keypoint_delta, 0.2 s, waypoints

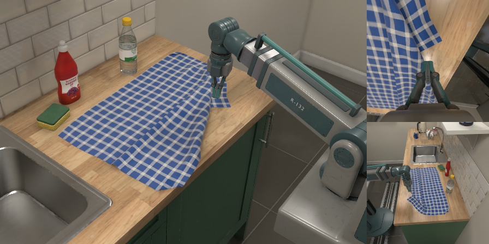R 145 879 1246, -1 100 0, 93 1 -38, 0. Base. Camera 1124, 2 63 78, 100 -4 0

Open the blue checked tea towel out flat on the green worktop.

R538514532503500505497500495 B500500500
